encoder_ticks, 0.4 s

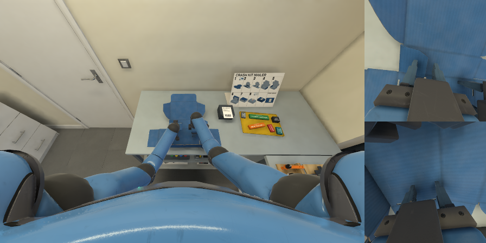R joints -15 24 53 0 -77 -77, 547 -93 15, 0 0 -100, 100 2 0, 50. L joints -22 12 67 -14 -44 28, 605 42 46, 62 -7 -78, -4 -100 6, 40. Torso joints 845. Base. Head 0 58. Camera 96 0 907, 53 0 -85, 0 -100 0
1881,2325,2648,2050,1170,1175,50,1796,2190,2814,1887,1553,2371,40,845,0,0,2048,2048,2708

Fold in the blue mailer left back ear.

1883,2334,2615,2053,1188,1175,50,1842,2122,2957,1988,1498,2259,40,845,0,0,2048,2048,2708
